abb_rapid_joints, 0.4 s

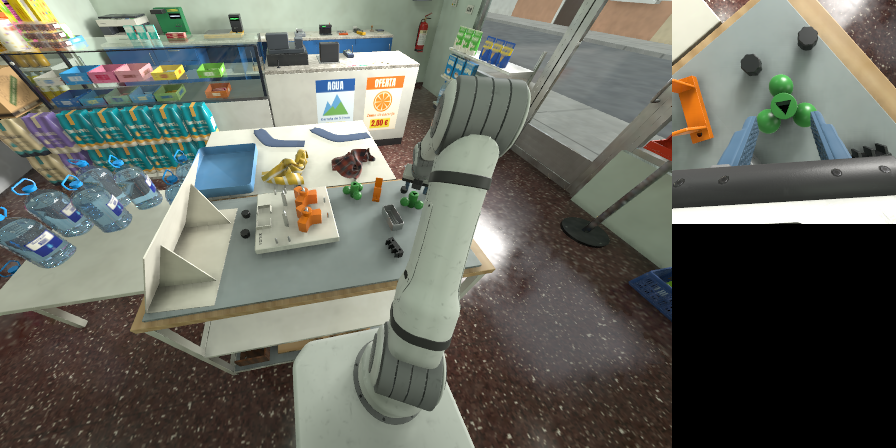R joints 26 30 102 -11 22 19, 616 -294 123, 36 -26 -90, -59 -81 0, 55. Torso joints 509. Base. Camera 1 136 678, 66 -12 -74, -18 -98 0
MoveAbsJ [26.4,30.2,102.3,-11.5,22.1,19.2], vmax, fine, tool0;
g_MoveTo 55.1;
Set_torso [508.9];
Set_base [0.0,0.0,0.0];

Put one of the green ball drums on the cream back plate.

MoveAbsJ [26.0,36.8,98.7,-18.5,20.1,30.1], vmax, fine, tool0;
